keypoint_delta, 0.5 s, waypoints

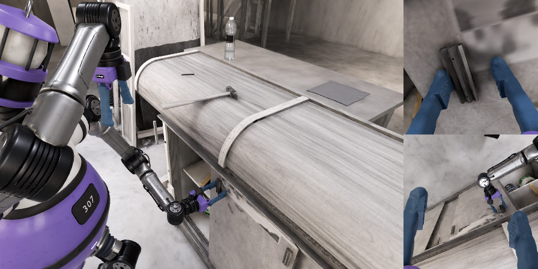R -210 312 575, 0 100 0, 19 0 98, 100. L 69 802 775, 81 0 58, 58 0 -81, 49. Camera 1091, 0 56 83, 100 0 0

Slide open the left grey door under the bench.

R502500499499501500499501500 L439509511499501497508501492
